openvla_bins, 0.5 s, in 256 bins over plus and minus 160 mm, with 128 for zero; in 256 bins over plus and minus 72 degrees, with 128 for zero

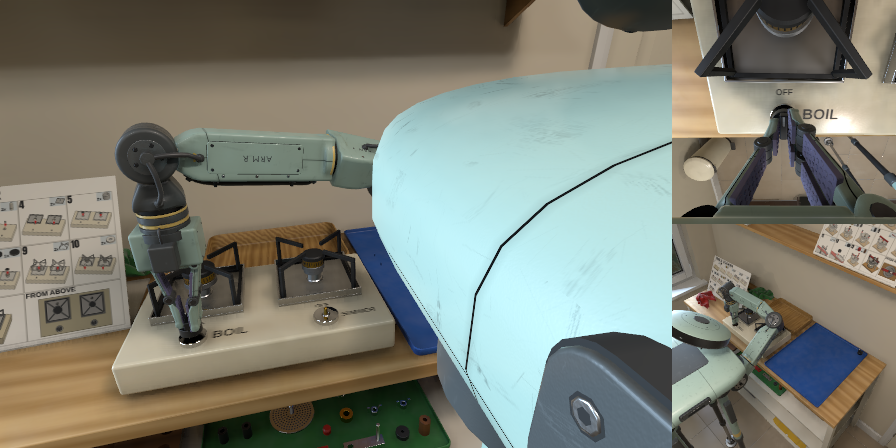R -224 137 550, 4 92 39, 98 -12 17, 9. Base. Camera 443, -4 -92 -39

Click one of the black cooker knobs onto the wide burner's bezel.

129 133 130 128 128 128 1 128 128 128
